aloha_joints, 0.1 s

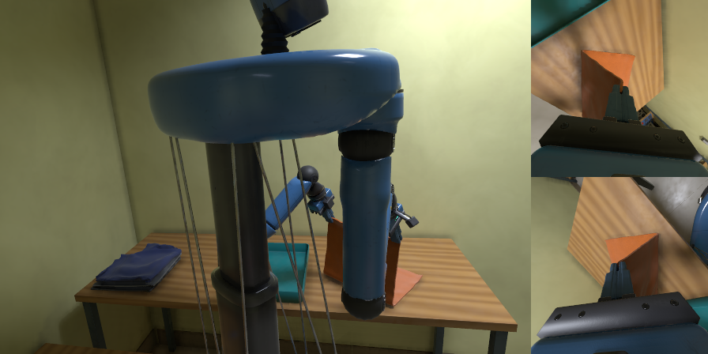R joints -24 -10 141 -11 -103 -72, 409 -113 254, 51 2 -86, -86 -1 -51, 3. L joints -16 -13 144 -8 -101 -77, 402 154 254, 51 -1 -86, 86 2 51, 3. Torso joints 744. Base. Camera -526 -614 746, 61 75 -25, 76 -64 -7
[-0.278, -0.227, 2.510, -0.136, -1.768, -1.336, 0.03, -0.425, -0.170, 2.462, -0.196, -1.790, -1.248, 0.03, 0.744, 0.000, 0.000, 0.000]

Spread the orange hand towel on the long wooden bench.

[-0.241, -0.157, 2.447, -0.110, -1.817, -1.364, 0.00, -0.382, -0.101, 2.388, -0.161, -1.820, -1.276, 0.00, 0.744, 0.000, 0.000, -0.001]
